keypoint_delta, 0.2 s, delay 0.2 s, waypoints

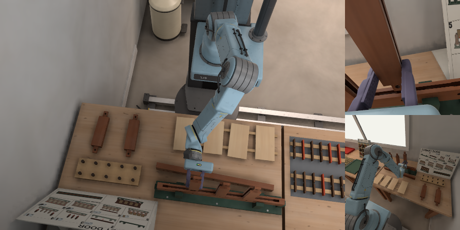R 37 1122 232, -15 3 -99, -99 -1 15, 35. Base. Camera 1287, -2 91 41, 100 2 0

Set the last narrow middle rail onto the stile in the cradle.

R498504498493497501509498498 B500500500
